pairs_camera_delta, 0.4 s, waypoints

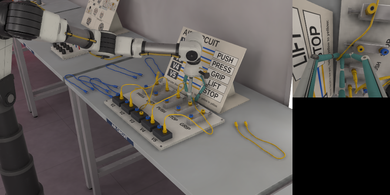R 212 9 1785, 6 80 60, -99 13 -8, 5, tips 0 -12 198, 6 6 197, -4 6 197. Base. Camera 902, -7 -88 -48

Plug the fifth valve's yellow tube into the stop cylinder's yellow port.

position x=-4 y=-33 z=-19 rotation rx=+0.0 ry=-0.1 rz=+0.1 grip=+7 thumb thumb_x=+0 thumb_y=+20 thumb_z=-8 index index_x=-16 index_y=-17 index_z=-9 middle middle_x=+12 middle_y=-18 middle_z=-8 | base forward=+0 left=+0 turn_left=+0.0
